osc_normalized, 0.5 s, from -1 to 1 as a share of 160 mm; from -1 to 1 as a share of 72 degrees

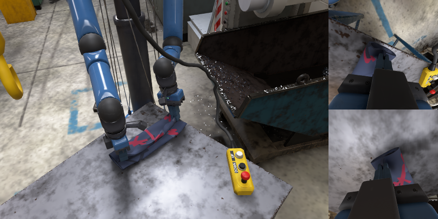R 703 -144 903, 0 0 -100, -98 -20 0, 5. L 555 89 900, 19 12 -97, 60 77 21, 5. Camera 1293 -76 1623, -73 12 -67, 22 97 -6

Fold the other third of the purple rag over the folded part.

[0.012, -0.010, -0.001, 0.000, 0.000, 0.002, 0.49, 0.007, 0.018, 0.000, 0.000, 0.000, -0.002, 0.56]
